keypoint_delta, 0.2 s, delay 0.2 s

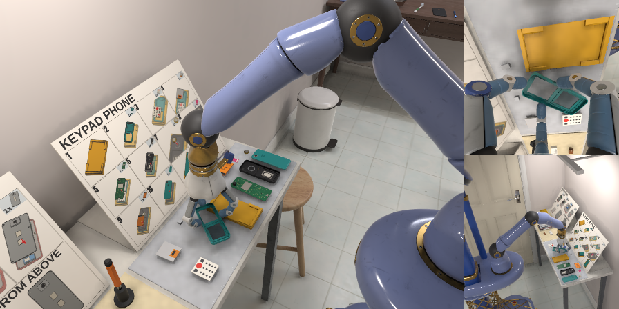R -64 631 517, 0 100 0, 42 0 -91, 53, tips 0 -34 138, 30 17 138, -30 17 138. Base. Camera 1467, -1 65 76, 100 1 0

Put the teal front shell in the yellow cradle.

R514497509523501492480501510t500501499i497499499m502499500 B500500500
